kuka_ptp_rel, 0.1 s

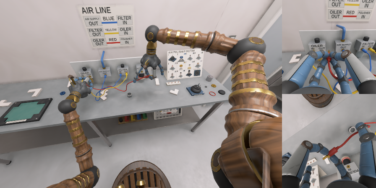R joints 43 103 -86 101 104 -92 45, 678 -173 237, -1 0 -100, 97 25 -1, 11, tips 0 -15 161, 118 0 176, 1 16 162, -116 0 177. L joints 18 8 -4 130 23 -57 121, 764 306 206, 99 -10 -12, 1 -71 71, 11, tips 0 14 178, 14 0 178, 0 -16 179, -16 1 179. Torso joints 302. Base. Camera 115 -14 667, 68 -11 -73, -17 -99 0

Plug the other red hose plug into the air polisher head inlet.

R: PTP_REL {A1 -2.36, A2 0.20, A3 0.42, A4 -1.92, A5 0.00, A6 -0.82, A7 -3.34}
R: GRIP(0.0)
L: PTP_REL {A1 -0.36, A2 -0.29, A3 -0.10, A4 -1.98, A5 -1.82, A6 2.57, A7 0.63}
L: GRIP(0.0)
